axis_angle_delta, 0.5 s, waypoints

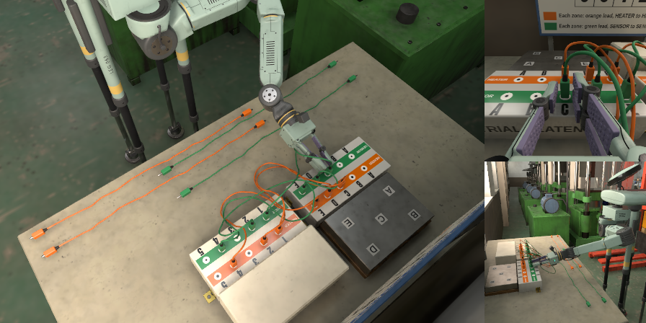R 815 177 88, 98 0 -20, 0 -100 0, 21. Base. Camera 1114 -344 1009, -41 32 -86, 60 80 1

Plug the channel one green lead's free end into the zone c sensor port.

position: -4.9 0.0 2.9
